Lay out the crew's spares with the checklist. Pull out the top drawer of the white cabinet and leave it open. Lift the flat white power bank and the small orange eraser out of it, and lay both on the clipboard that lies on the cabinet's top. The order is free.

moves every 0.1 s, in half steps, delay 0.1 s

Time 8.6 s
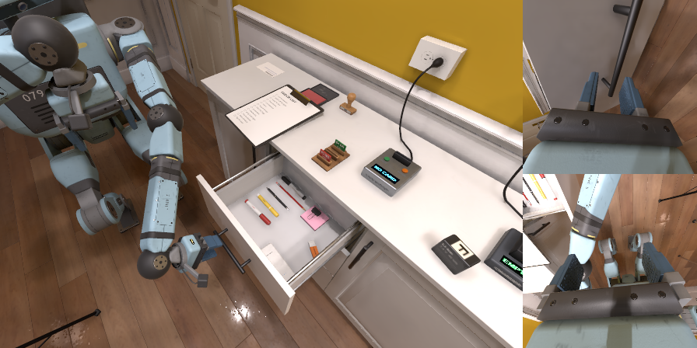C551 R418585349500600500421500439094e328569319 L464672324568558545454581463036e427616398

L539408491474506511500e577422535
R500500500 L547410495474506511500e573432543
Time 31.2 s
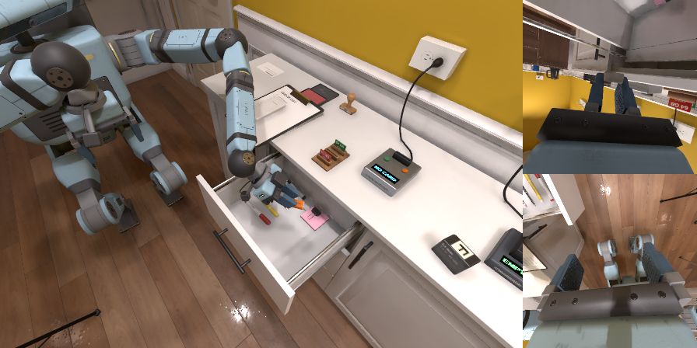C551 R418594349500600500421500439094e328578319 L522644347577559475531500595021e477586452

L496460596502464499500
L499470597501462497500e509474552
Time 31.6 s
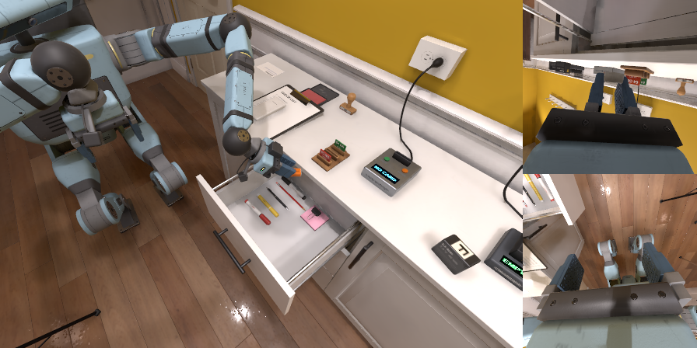C551 R418594349500600500421500439094e328578319 L521636369582557497504499600021e479579464

L498474602500464500500
L498478602500462500500
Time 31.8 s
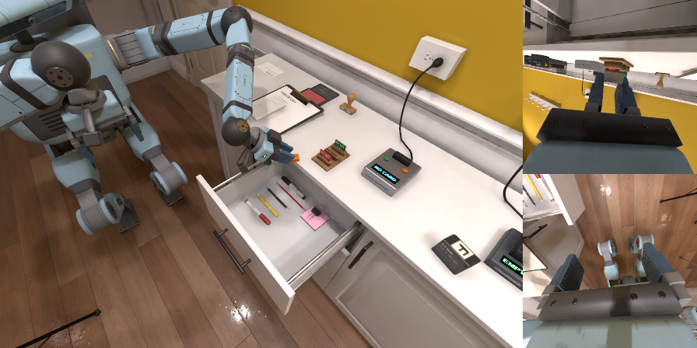C551 R418594350500600500421500439094e327577319 L520633380582557507491499600021e480577470

L495484605502462499500
L494492608502466499500
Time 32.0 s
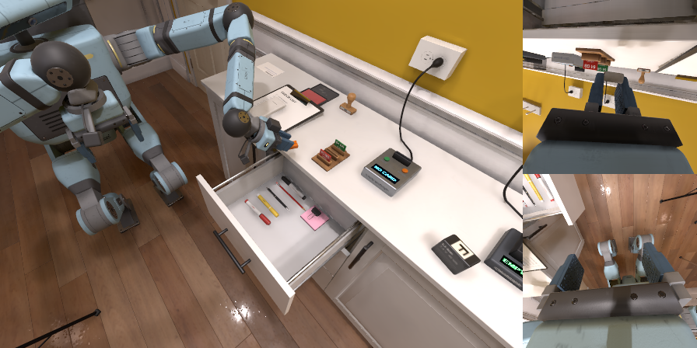C551 R418594349500600500421500439094e327578319 L520630391580557519478500597021e481576477

L492500608502468499500e503502566
L492510608502470499500e501504567
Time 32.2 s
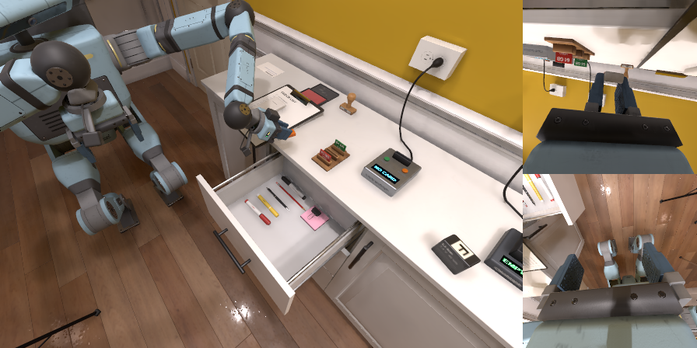C551 R418594349500600500421500439094e328578319 L519630403578556528466500594021e482577484

L491518606500472500500e503514571
L492524602500476500500e501520571
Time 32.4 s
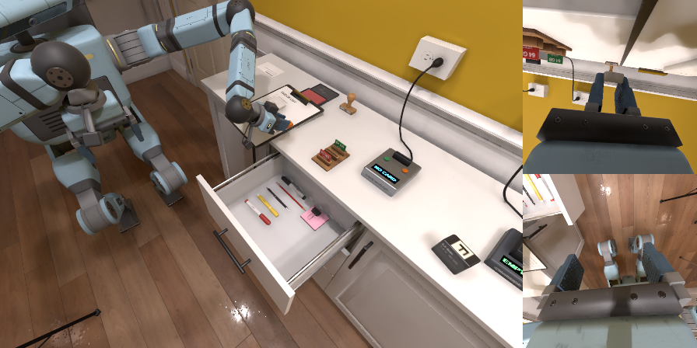C551 R418594349500600500421500439094e328578319 L518631414575556536456500590021e482577492

L492528591502480499500
L496524569502484499500
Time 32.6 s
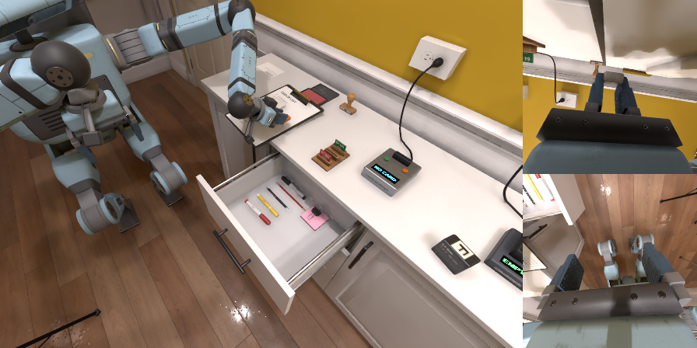C551 R418594350500600500421500439094e327577319 L517634425572556542449500586021e482579500

L498516545500490500500
L499508523
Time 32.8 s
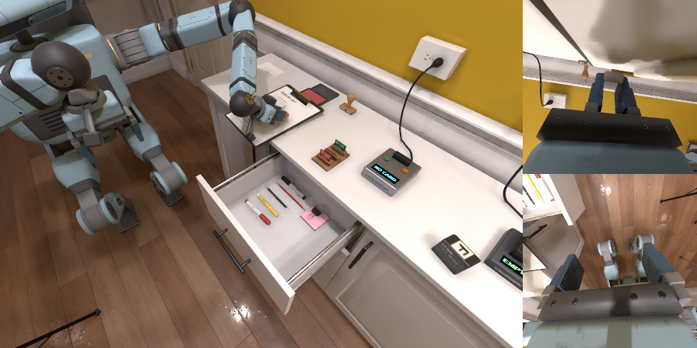C551 R418594349500600500421500439094e327577319 L517636432569555546445500583021e482581506

L499502509501498502500
hold
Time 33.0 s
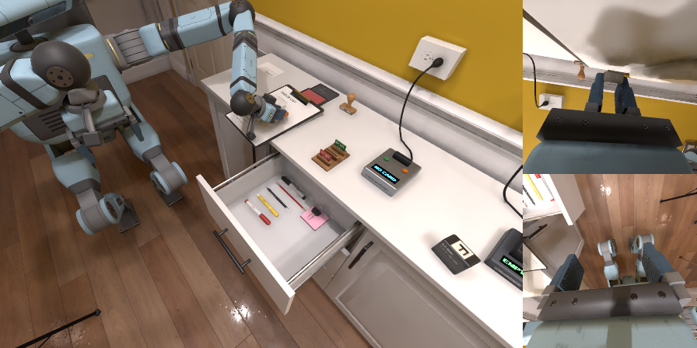C551 R418594350500600500421500439094e327577319 L517637434569555547444500583021e481582508

L499500498
hold
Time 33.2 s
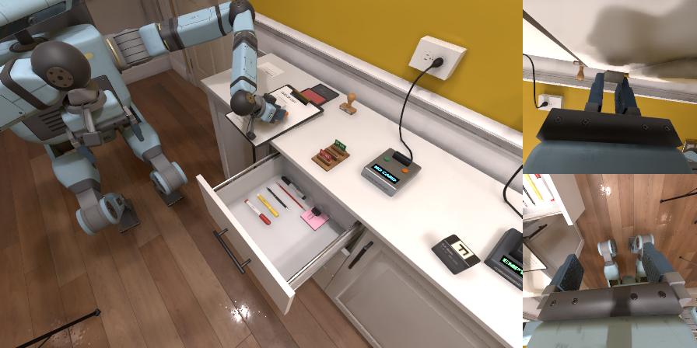C551 R418594349500600500421500439094e327577319 L516637434568556547443500582021e481582508

hold
L502510499
L504518499
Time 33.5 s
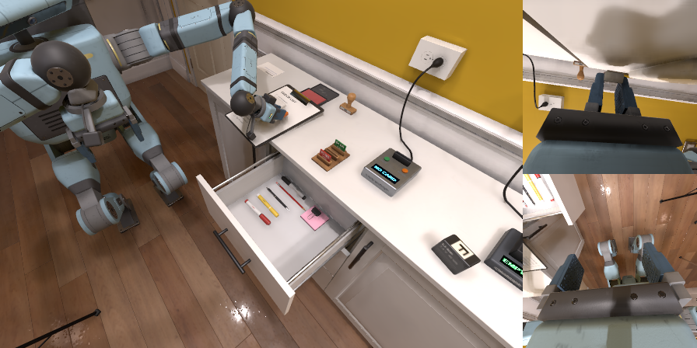C551 R418594349500600500421500439094e327577319 L516637434568556547443500582021e481582508

L504518499
L502514499
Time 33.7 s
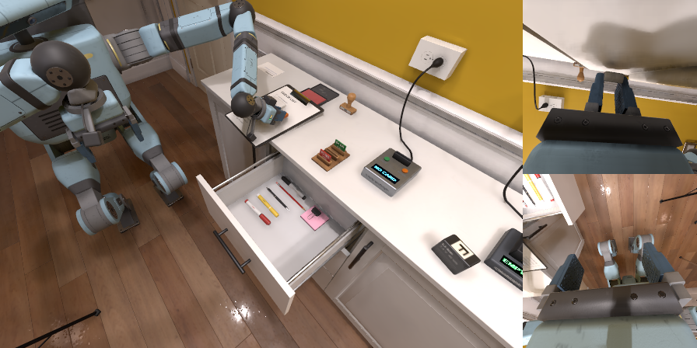C551 R418594349500600500421500439094e327577319 L517639434568556547443500583021e482583507

L500510500
L500506500499500498521
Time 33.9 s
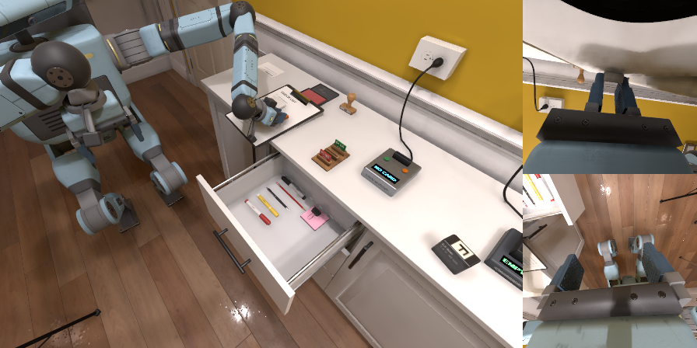C551 R418594349500600500421500439094e327577319 L517640434568556547443500582021e482584507

hold
hold
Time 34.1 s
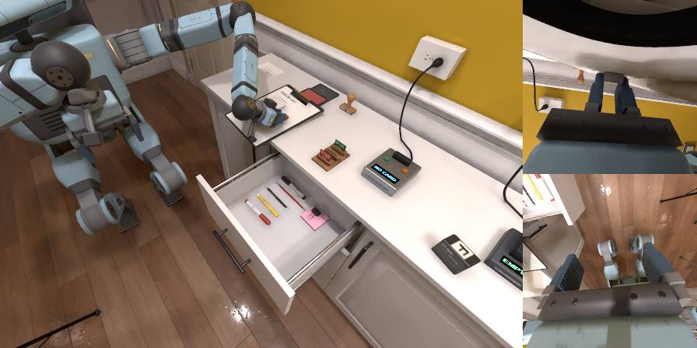C551 R418594349500600500421500439094e327577319 L517641434569555547443500582021e482584507

hold
hold
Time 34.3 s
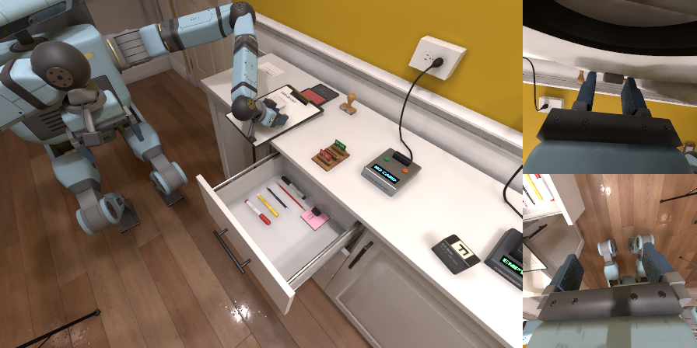C551 R418594349500600500421500439094e327577319 L517641433569555547443500583042e482584507

hold
L500484500
L502466499
